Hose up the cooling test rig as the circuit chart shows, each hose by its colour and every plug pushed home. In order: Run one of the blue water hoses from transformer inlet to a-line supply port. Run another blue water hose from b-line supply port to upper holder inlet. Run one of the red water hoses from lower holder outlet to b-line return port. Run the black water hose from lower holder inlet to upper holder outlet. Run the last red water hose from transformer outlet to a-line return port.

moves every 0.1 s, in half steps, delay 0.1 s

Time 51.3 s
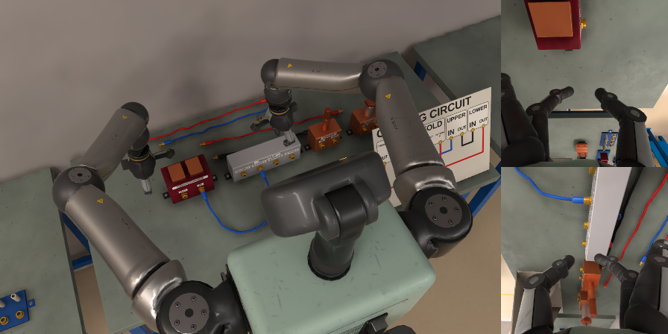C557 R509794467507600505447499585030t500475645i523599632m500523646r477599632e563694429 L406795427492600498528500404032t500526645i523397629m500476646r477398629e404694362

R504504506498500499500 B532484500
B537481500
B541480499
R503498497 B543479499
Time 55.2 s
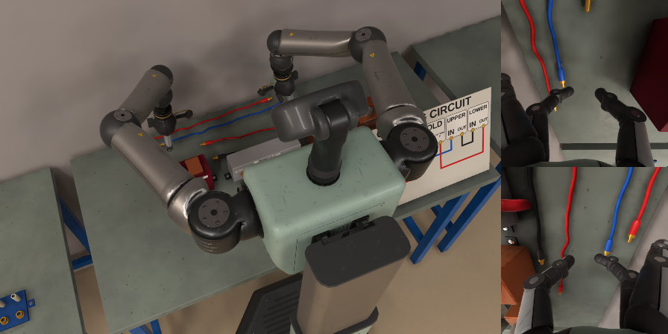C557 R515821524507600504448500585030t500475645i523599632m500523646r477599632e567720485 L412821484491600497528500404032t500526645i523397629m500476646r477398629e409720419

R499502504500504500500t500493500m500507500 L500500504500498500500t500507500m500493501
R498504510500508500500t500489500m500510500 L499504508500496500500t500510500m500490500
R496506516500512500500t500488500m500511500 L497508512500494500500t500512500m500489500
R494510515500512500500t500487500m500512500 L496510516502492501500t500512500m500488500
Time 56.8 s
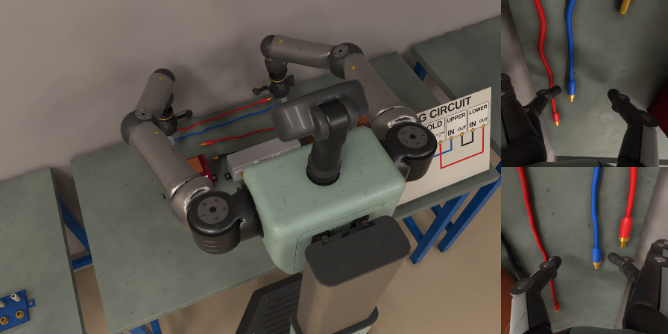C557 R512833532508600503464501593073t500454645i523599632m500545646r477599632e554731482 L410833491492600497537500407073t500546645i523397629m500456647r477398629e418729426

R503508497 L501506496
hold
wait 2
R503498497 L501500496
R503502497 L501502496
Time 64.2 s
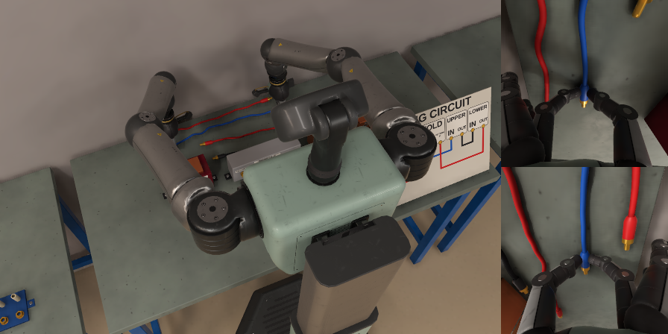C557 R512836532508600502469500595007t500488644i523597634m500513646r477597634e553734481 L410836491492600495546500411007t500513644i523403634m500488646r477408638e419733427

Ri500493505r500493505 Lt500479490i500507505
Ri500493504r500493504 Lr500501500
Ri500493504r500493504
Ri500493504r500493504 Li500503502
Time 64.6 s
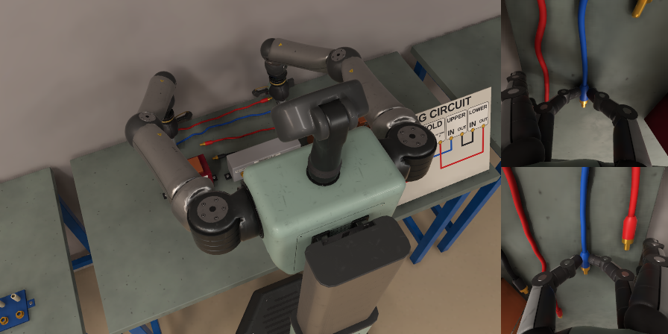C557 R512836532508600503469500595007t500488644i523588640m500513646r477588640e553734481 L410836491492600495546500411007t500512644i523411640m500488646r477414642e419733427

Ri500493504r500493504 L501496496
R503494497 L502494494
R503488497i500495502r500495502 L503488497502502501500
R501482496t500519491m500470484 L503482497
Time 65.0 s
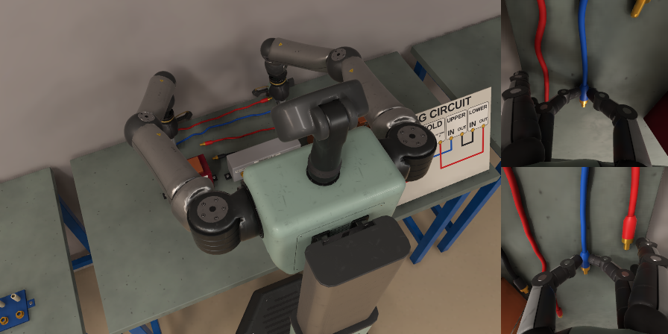C557 R512836532508600502469500595007t500488644i523582644m500513646r477582644e553733481 L410836491492600496546500411007t500512644i523413641m500488646r477416643e419732426

R502476494502498501500t500515493m500476488 L503476497500502500500
R503470493500496500500t500511495i500503499m500481492r500503499 L503472497500504500500
R504462491500494500500t500508497i500506497m500486495r500506497 L506466496500506500500
R501456487500494500500i500507496r500507496 L507462492500506500500
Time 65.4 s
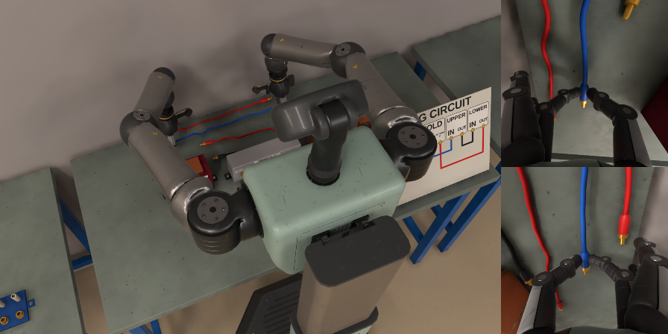C557 R512830531508600503467500594008t500488644i523581644m500513646r477581644e556730482 L411831491492600496543500410007t500512644i523413641m500488646r477416643e417729425

R503452488500494500500i500506496m500485494r500506496 L508456490500506500500
R505452487500492500500i500505497r500505497e507464503 L509452488498508499500e496466499
R502448484500490500500i500504498r500504498 L510448487500510500500e493454495
R504446480500490500500 L510446480500512500500
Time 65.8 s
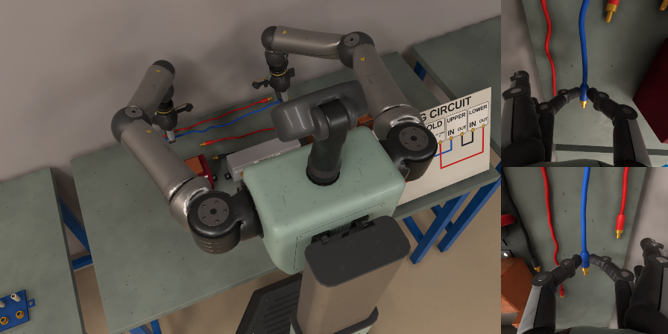C557 R512820529508600504461499592008t500487645i523588640m500513646r477588640e560723484 L412821489491600497538500407007t500512644i523413641m500488646r477416643e414723423

R507444472500488500500e517456500 L513442473500514500500e487450484
R509442465498486499500e519444497 L517440468498514499500e486444480
R514438458498486499500 L521438459498514499500
R517440451500486500500e534444496 L523438453500514500500e478452468
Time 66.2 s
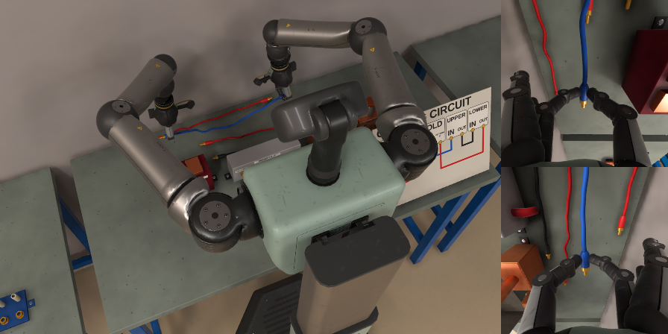C557 R513808523508600505453500588008t500487645i523589639m500513646r477589639e566711484 L415808484491600498528500404007t500512644i523413641m500488646r477416643e410711418

R518446443500484500500e533440492 L527446448500516500500e483446467
R519450441498482499500 L528452446498518499500
R522462440498482499500 L528464444498518499500
R521472442498482499500e533476493 L525472447499518497500t500481490m500530483
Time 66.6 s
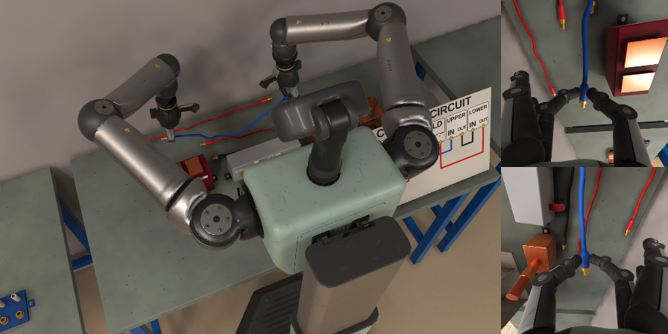C557 R517797511507600506442500581008t500487645i523589639m500513646r477589639e575699483 L421797472491600499516500401007t500512644i523413641m500488646r477416643e404700410

R520482443500482500500 L526480450498518499500t500485493i500499499m500524488
R519490445500480500500 L529488453500518500500t500489495i500498498m500519492r500493496e491486479
R522494444498478499500 L535494454500520500500t500491497i500497498m500515494r500492495
R527496442498478499500e524484492 L540496453498522499500i500499499r500491494
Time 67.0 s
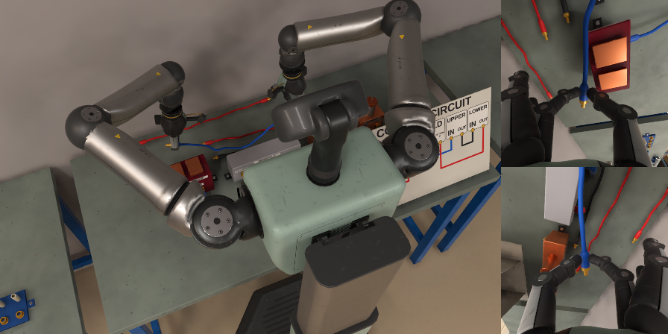C557 R521793499506600507430499572008t500487645i523589639m500513646r477589639e583695481 L427794462491600500501500400008t500512644i523413641m500487646r477414642e400696403

R530500441500478500500e522472487 L542498452498524499500e502482490
R531504437498476499500 L548498450500524500500i500500499r500495497e506472491
R530504439498476499500 L552500450500524500500i500500499
R530504441499476502500 L556502449498526499500
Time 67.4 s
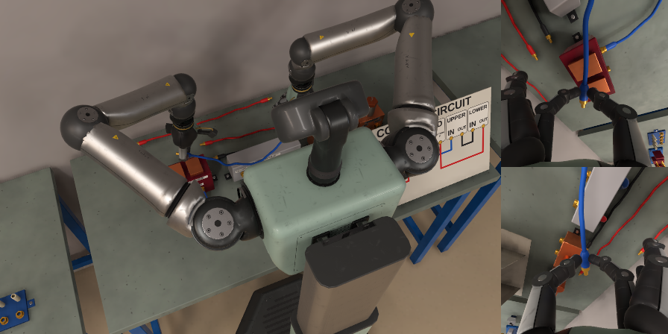C557 R527794486506600508418500558008t500487645i523589639m500513646r477589639e589690479 L436794451491600502483500401008t500513645i523412640m500487646r477407637e400692399

R528504444499476502500e522494494 L554502455499526497500i500499500r500500499
R528502446498474499500 L553502458501526498500r500502501
R526500450498474499500 L550500461500526500500e516490515
R527500453500474500500 L551500464500526500500r500504502
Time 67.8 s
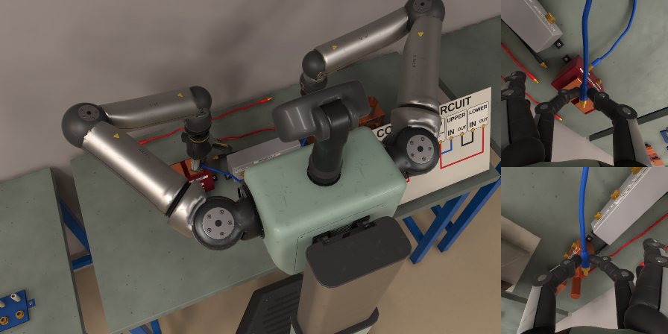C557 R533795474504600508409500541008t500487645i523589639m500513646r477589639e594689478 L448795442492600503464500407008t500513645i523410639m500487646r477408637e400691400

R525500463500474500500 L550498472498524499500
R521500469498474499500 L547498480498524499500
R517502479498474499500 L546502486500526500500
R515504489500476500500 L547506490501524498500
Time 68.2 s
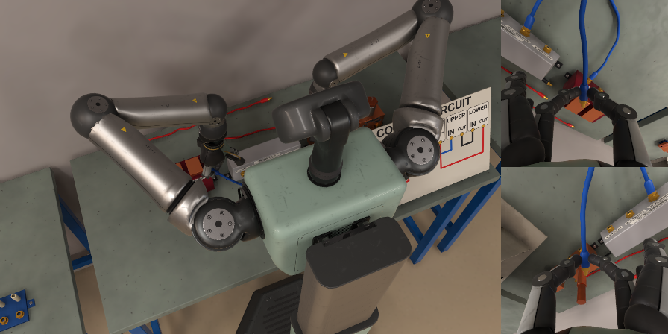C557 R538795467502600508402500522008t500487645i523589639m500513646r477589639e599689477 L458795437492600505446500416008t500513645i523411639m500487646r477411639e405689405

R517510494500474500500e521520502 L548512493501524498500
R522516494500472500500 L551516496500526500500
R524522494500472500500 L554518500500528500500
R524526494500472500500 L554518504500526500500e545508544
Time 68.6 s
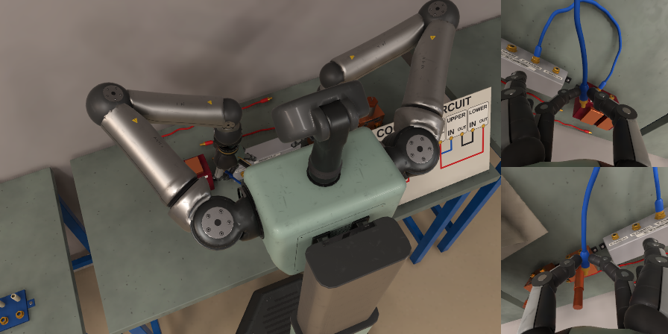C557 R542798466500600509400500502008t500487645i523589639m500513646r477589639e604693477 L469798436493600506431500428008t500513645i523411639m500487646r477411639e412690413

R521530495500472500500 L552524505500524500500
R520532497500474500500 L550528505500524500500e538532545
R520532499502476501500 L548530504501524498500
R518536498503478499500 L548532504501522498500
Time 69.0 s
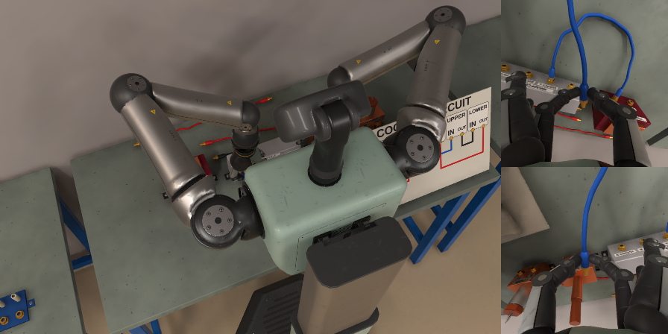C557 R547805465498600508402500481008t500487645i523589639m500513646r477589639e609698477 L481804437494600507418499442008t500513645i523411639m500487646r477411639e421694423

R515536500501482498500m500485493 L542530502500520500500
R513534501500486500500e523546501 L534526501500518500500
R509536504500488500500 L528524500501514498500
R506538507500490500500 L523522501501510498500
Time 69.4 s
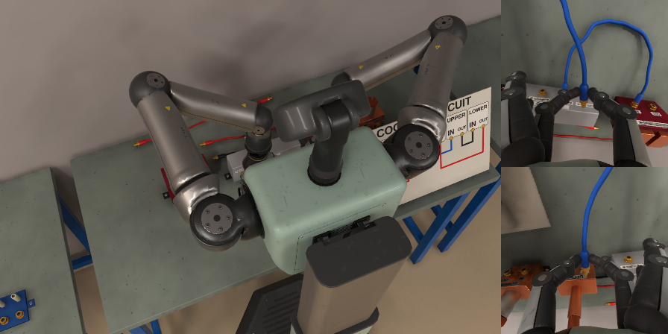C557 R550814466497600508405500468008t500487645i523589639m500513646r477589639e613706477 L490811439496600507411499455008t500513645i523411639m500487646r477411639e430700430

R502538507500492500500e506538502 L516520498500510500500
R502540507e510548502 L512518498502508501500
R500536504502496501500 L509514499502506501500
R501532503 L510512497500504500500
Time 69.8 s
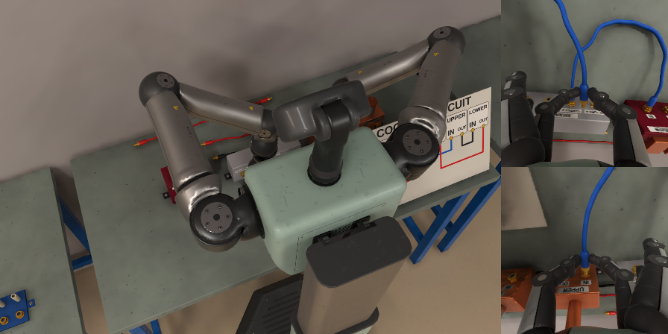C557 R551822468497600508407500464008t500487645i523589639m500513646r477589639e615715478 L493815439496600508408500461008t500513645i523411639m500487646r477411639e434704433

R501526503500498500500 L506510496501504498500
R501518503 L503506499
R499512502 L501504498500502500500
R500504500 L501504496
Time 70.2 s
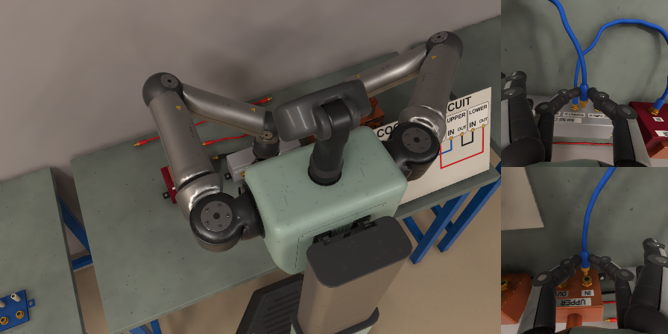C557 R551828469497600508407500462008t500487645i523589639m500512646r477589639e615719478 L495817439497600508407500463008t500513645i523411639m500487646r477411639e435706435

R501500498
hold
hold
L499498497
hold
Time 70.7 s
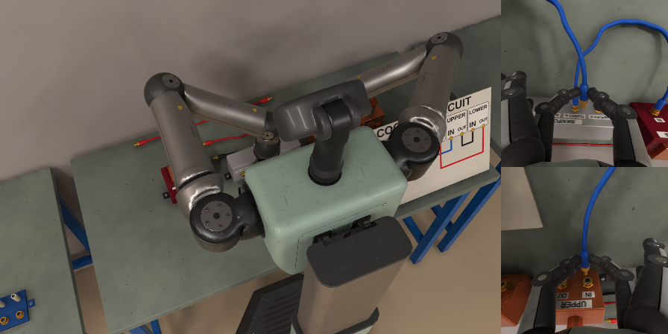C557 R552829470497600508407500462008t500487645i523589639m500512646r477589639e616720478 L495818439496600508407500464008t500513645i523411639m500487646r477411639e436706435

hold
Lt500492497m500511496
Lt500492497m500510496
Lt500501501i500487490m500496503r500486490
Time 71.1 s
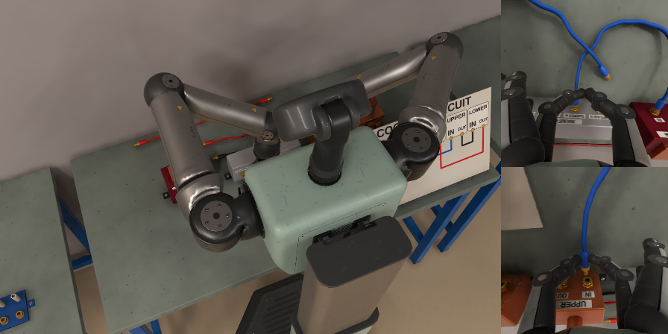C557 R552829470497600508407500462008t500487645i523589639m500512646r477589639e616720478 L495818439497600508407500464000t500508643i523411639m500495643r477411639e436706435

Lt500498502m500499503
hold
Rt500506498i500501499m500490496r500501499 Lt500497501m500503501
Rt500504499i500503498m500492497r500503498 Lt500493496i500499500m500511495r500500501
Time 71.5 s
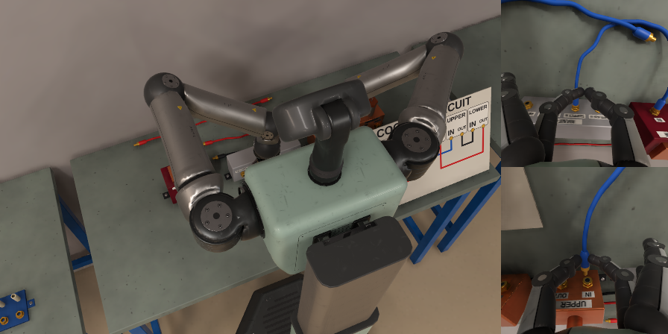C557 R552829470497600508407500462007t500487645i523589639m500512646r477589639e616720478 L495818439497600508407500464000t500509645i523400631m500493647r477399630e436706435

Rt500505498i500504497m500494498r500504497 Lt500484492i500505504m500524487r500504504
Rt500504499m500498500 Lt500476486i500506505m500534477r500506505
Rt500499501i500511492m500505503r500511492 Lt500477487i500509507m500533478r500506505
Rt500502502m500501503 Lt500478487i500505504m500532479r500506505
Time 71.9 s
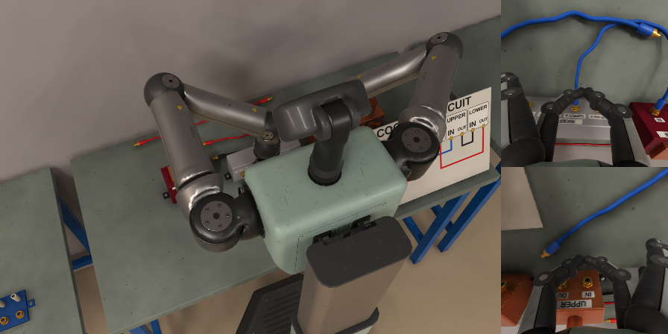C557 R552829470497600508407500462000t500491644i523593637m500506644r477593637e616720478 L495818439497600508407500464000t500506645i523404635m500495646r477401632e436706435

Rt500502501m500500502 Li500503502r500506505
Rt500504501m500497501 Li500501501r500507505
Rt500503499m500496498
Rt500511495i500498502m500483492r500498502 Li500502501
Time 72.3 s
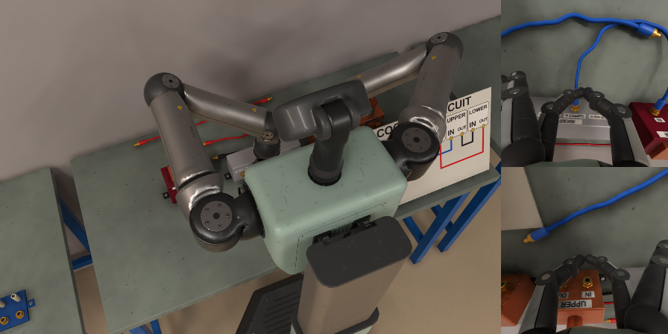C557 R552829470497600508407500462000t500492645i523602629m500508647r477602629e616720478 L495818439497600508407500464000t500506644i523410639m500495646r477408638e436706435

Rt500519489i500495504m500471482r500495504 Li500501501r500503502
Rt500522487i500492506m500467479r500492506 Li500501501r500504502
Ri500493506r500493506 Li500502501r500504502
Ri500494505r500494505 Li500501500
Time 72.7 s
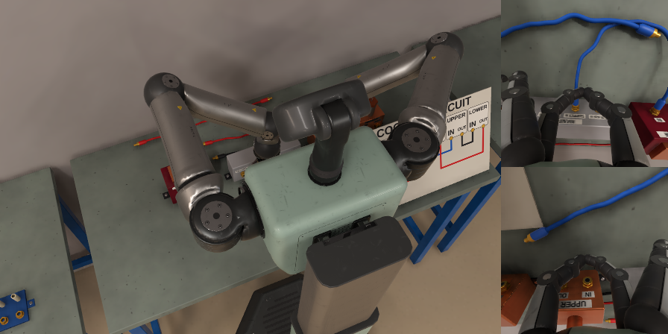C557 R552829470497600508407500462000t500494644i523598633m500506646r477598633e616720478 L495818439497600508407500464000t500506644i523411640m500495646r477412641e436706435

Ri500493505r500493505 Lr500504502
Lr500504502
Li500495497r500504502
Ri500496503r500496503 Lr500503501
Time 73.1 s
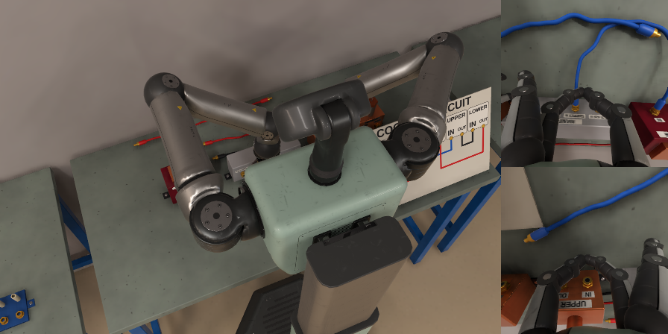C557 R552829470497600508407500462000t500494644i523590639m500505646r477590639e616720478 L495818439497600508407500464000t500506644i523417643m500495646r477417643e436706435

Ri500495503r500495503 Lr500503501
Ri500496502r500496502 Lr500503501
Ri500500499r500500499
Ri500499500r500499500
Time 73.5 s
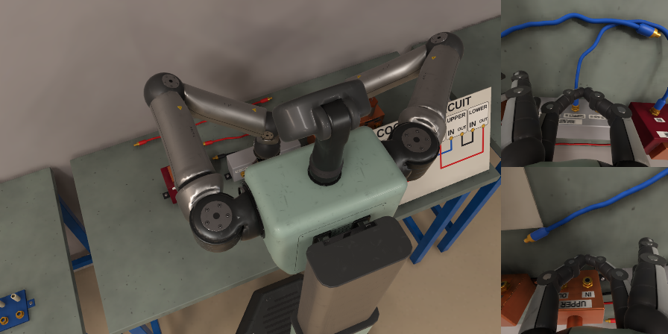C557 R552829470497600508407500462000t500494644i523585643m500505646r477585643e616720478 L495818439497600508407500464000t500506644i523412641m500495646r477421645e436706435

Ri500497502r500497502
Ri500494503r500494503
Ri500495502r500495502 Lt500482490i500499499m500527484r500499500
Ri500498501r500498501 Lt500499501i500496497m500511496r500493497
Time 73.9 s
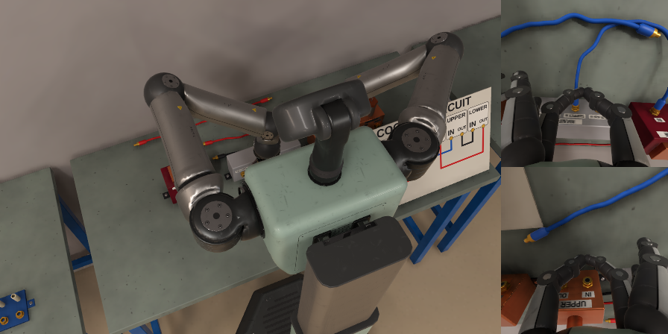C557 R552829470497600508407500462000t500494644i523583643m500505646r477583643e616720478 L495818439497600508407500464000t500506644i523412640m500495646r477422645e436706435

Ri500498501r500498501 Lt500529509i500492494m500477506r500486492
Ri500498501r500498501 Lt500557505i500485488m500442504r500486492
Ri500498501r500498501 Lt500560501m500437501r500487491
Lt500543496m500456497r500487491
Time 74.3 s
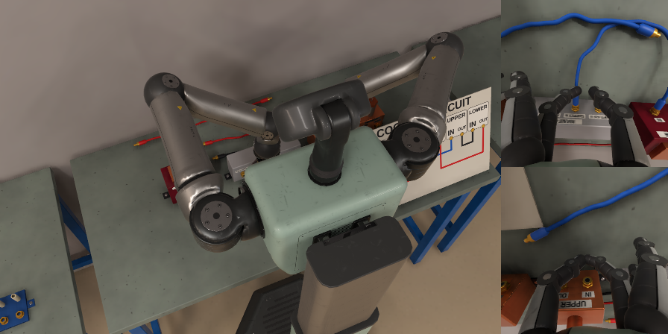C557 R552829470497600508407500462000t500494644i523579645m500505646r477579645e616720478 L495818439497600508407500464030t500525652i523408638m500477652r477411639e436706435

Ri500499500r500499500 Lt500526493i500493494m500475493r500490492
Lt500517494m500488496
hold
Rt500518490i500501499m500473484r500501499
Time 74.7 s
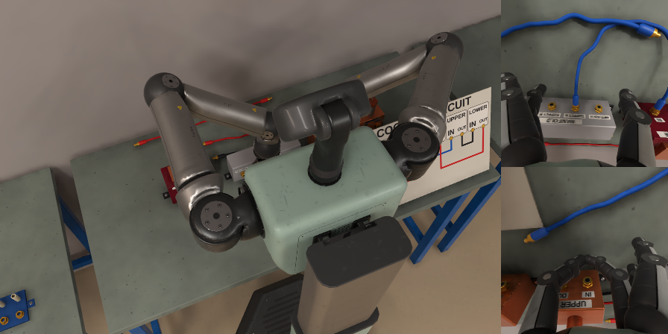C557 R552829470497600508407500462000t500494644i523577645m500505646r477577645e616720478 L495818439497600508407500464122t500569648i523400631m500430648r477399630e436706435

Rt500501501i500508496m500490496r500508496 Lt500505498i500499499
Rt500471509i500516491m500523506r500516491 Lt500502499
Rt500441504i500517490m500557504r500517490
Rt500436499i500517488m500567500r500517488
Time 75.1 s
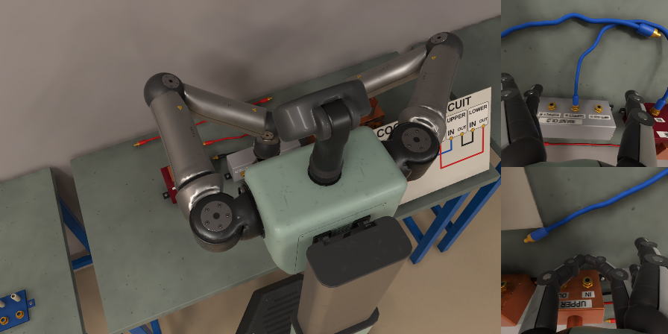C557 R552829470497600508407500462000t500491647i523584642m500507647r477584642e616720478 L495818439497600508407500464126t500576645i523398630m500427647r477398629e436706435

Rt500452495i500513491r500513491 Li500498498
Rt500473494
Rt500487496
Rt500492497
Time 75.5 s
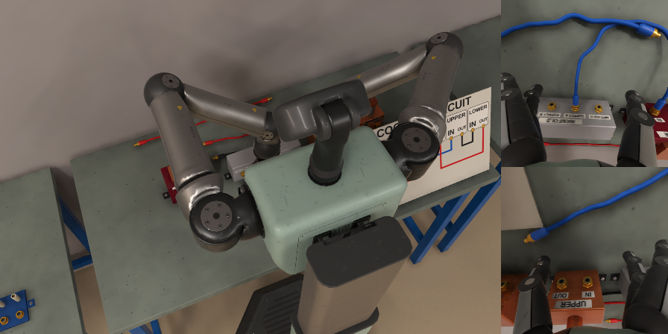C557 R552829470497600508407500462122t500431648i523602630m500571648r477602630e616720478 L495818439497600508407500464126t500576645i523399631m500427647r477398629e436706435

hold
R496498500 L496498500 B499499500
R495498502t500499499 L495498502 B497499500
R494498504 L492500503 B495498500
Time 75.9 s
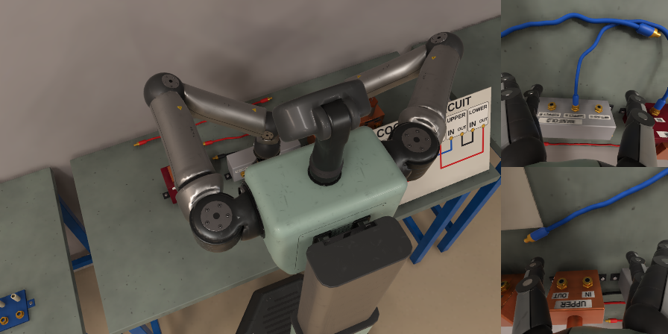C557 R551829470497600508407500462126t500425645i523603629m500573647r477603629e616720478 L495818439497600508407500464126t500576645i523399631m500427647r477398629e436706435

R491498505 L491498505 B494498500
R488498508 L488498508 B493497500
R486498509 L487498512 B492497500
R484498513 L484500513 B491496500
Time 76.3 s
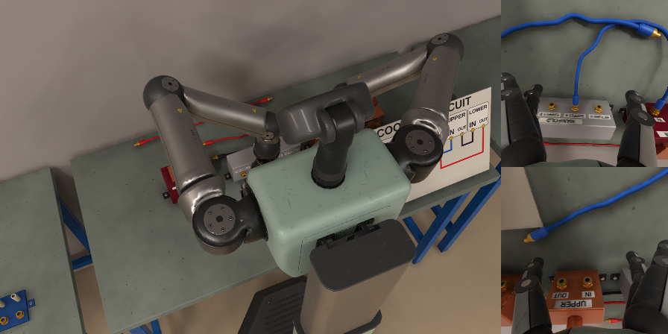C557 R552829470497600508407500462126t500425645i523603629m500573647r477603629e616720476 L495818439497600508407500464126t500576645i523399631m500427647r477398629e436706432

R483498517 L482500514 B489495500
R481498516 L481498516 B488495500
R481498516 L480498518 B487495500
R478498517 L480498518 B487494500
